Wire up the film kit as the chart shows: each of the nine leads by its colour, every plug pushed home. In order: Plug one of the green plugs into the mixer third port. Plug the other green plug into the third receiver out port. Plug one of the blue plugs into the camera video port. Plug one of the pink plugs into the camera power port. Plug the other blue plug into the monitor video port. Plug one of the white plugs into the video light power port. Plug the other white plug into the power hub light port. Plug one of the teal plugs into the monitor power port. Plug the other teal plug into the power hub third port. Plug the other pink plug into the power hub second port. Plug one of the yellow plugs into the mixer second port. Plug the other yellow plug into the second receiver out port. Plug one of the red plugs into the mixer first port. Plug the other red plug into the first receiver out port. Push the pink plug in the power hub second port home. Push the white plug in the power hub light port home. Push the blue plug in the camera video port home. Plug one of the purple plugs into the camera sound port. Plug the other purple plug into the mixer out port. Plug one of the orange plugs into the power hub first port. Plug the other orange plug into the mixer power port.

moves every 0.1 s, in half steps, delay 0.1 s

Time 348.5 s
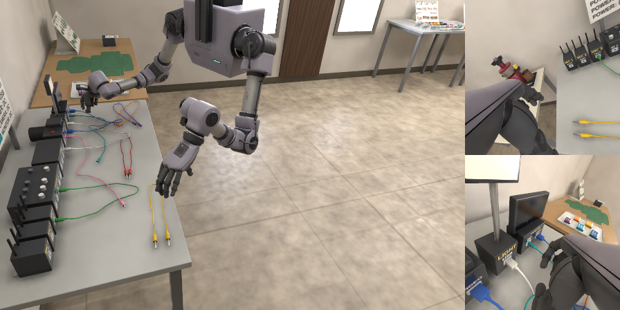C535 R329699613481596478443507582013t515527608i523567610m505543574r489540566l473537560e415659657 L463661441500600500568500573096t515512623i526394624m505394625r484394622l460398603e518663508

R524506462498470497500
R523508464498468497500
R521508465498468497500
R518510468497468499500
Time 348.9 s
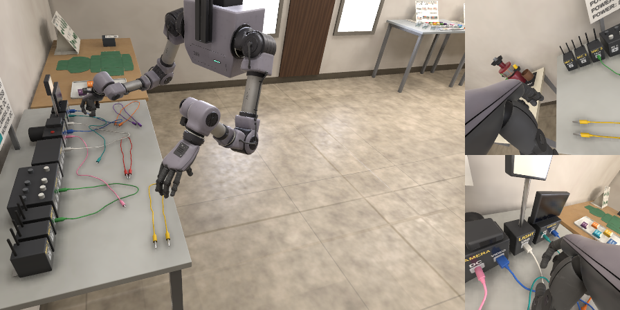C535 R334700605489596474425509566013t515527608i523567610m505543574r489540566l473537560e419661657 L463661441500600500568500573096t515512623i526394624m505394625r484394622l460398603e518663508

R517512469496470500500
R515512470495468503500
R514510473495468503500
R514512476496470505500
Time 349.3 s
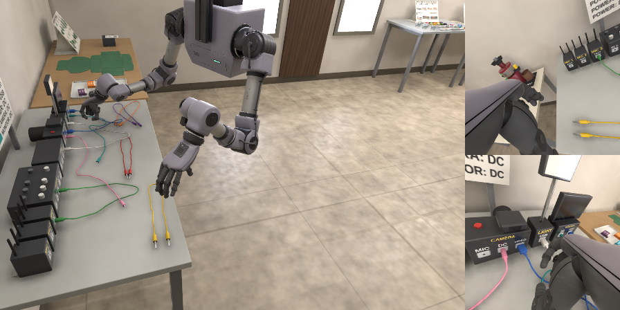C535 R338703598494595470412509546013t515527608i523567610m505543574r489540566l473537560e423661658 L463661441500600500568500573096t515512623i526394624m505394625r484394622l460398603e518663508

R510512478494474506500
R508514482494478506500
R505510488496482505500
R502508492498488504500
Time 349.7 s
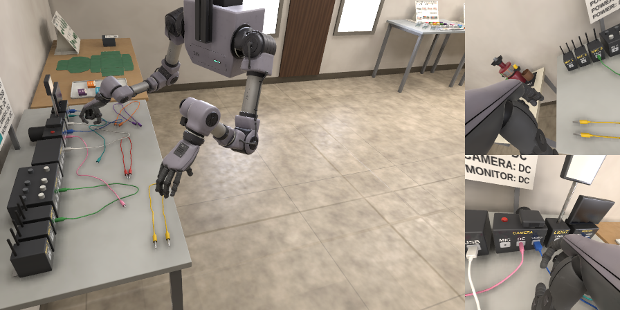C535 R340705593497594466405507529013t515527608i523567610m505543574r489540566l473537560e426661660 L463661441500600500568500573096t515512623i526394624m505394625r484394622l460398603e519663507

R500504496498494501500
hold
hold
hold
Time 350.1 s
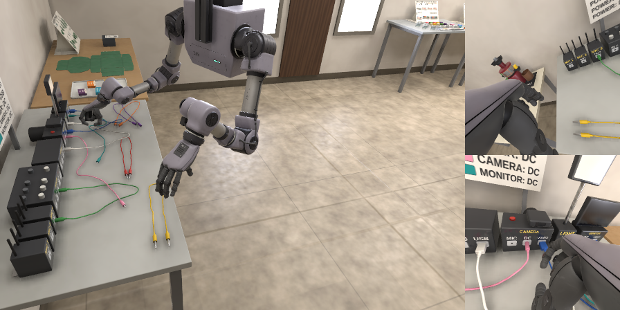C535 R340706593498594465403507525013t515527608i523567610m505543574r489540566l473537560e426661660 L463661441500600500568500573096t515512623i526394624m505394625r484394622l460398603e519663507

B500501500
B503506499
R502500499 B509517497
B517530495
